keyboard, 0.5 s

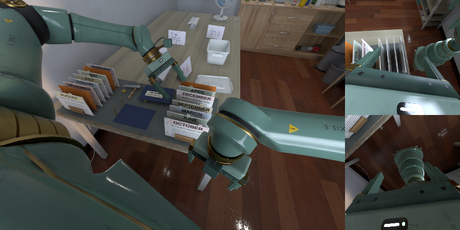R 103 391 135, 0 100 0, 80 0 -60, 110. L 11 346 440, 61 70 -38, -57 5 -82, 110. Base. Head 37 49. Camera 1419, 0 76 65, 100 0 0

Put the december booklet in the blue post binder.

L> a9 f1 w3 i1 e2 j5
